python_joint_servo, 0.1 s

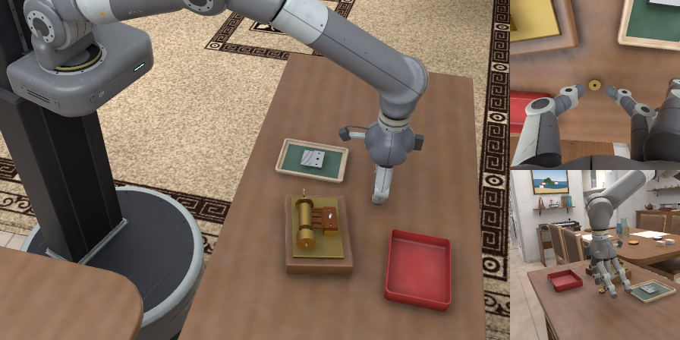R joints -5 61 18 60 -38 71 -107, 767 170 47, 0 0 -100, -35 94 0, 36, tips 0 -31 176, 30 124 158, 0 29 178, -30 122 160. Torso joints 730. Camera 977 -684 898, -38 61 -69, 85 53 0
arm.servo_j([-0.085, 1.070, 0.313, 1.052, -0.664, 1.233, -1.863])
arm.gripper.move(0.036)
arm.move_thumb(0.000, -0.031, 0.176)
arm.move_index(0.030, 0.124, 0.158)
arm.move_middle(0.000, 0.029, 0.178)
arm.move_ring(-0.030, 0.122, 0.160)
torso.move(0.730)

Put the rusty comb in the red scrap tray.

arm.servo_j([-0.086, 1.071, 0.313, 1.050, -0.665, 1.236, -1.864])
arm.move_thumb(0.000, -0.032, 0.176)
arm.move_index(0.030, 0.124, 0.157)
arm.move_middle(0.000, 0.030, 0.178)
arm.move_ring(-0.030, 0.126, 0.155)
